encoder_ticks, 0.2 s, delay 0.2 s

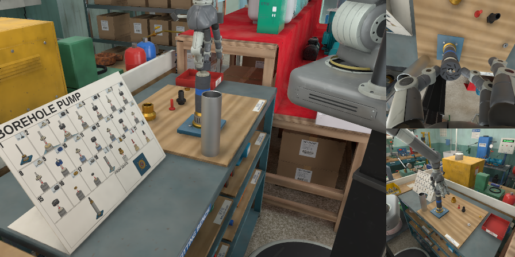R joints -61 19 -47 119 1 58 52, 481 145 267, 0 -3 -100, 47 -88 3, 46, tips 0 -35 176, 30 94 177, 0 34 178, -30 95 176. Torso joints 880. Base. Camera -238 860 546, 65 -60 -47, -68 -73 0
1354,2269,1517,3398,2057,2705,2637,46,0,-35,176,30,94,177,0,34,178,-30,95,176,880,0,0,2048

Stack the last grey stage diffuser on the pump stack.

1373,2296,1537,3412,2099,2661,2627,31,0,-25,174,30,94,177,0,19,175,-30,94,176,880,0,0,2048
